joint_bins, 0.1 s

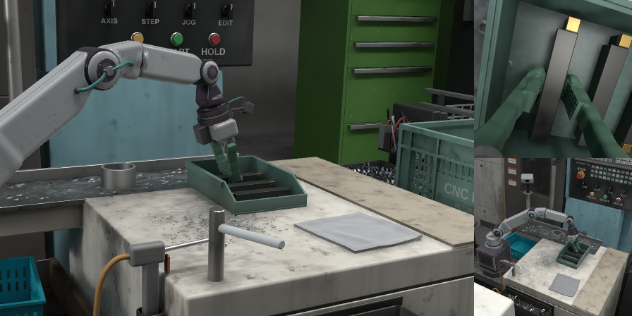R joints -18 51 50 -6 63 21, 579 167 828, 30 0 -95, -1 -100 0, 19. Camera -39 -1016 1169, 46 86 -22, 89 -46 3

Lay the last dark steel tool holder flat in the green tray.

128 128 128 128 128 128 82
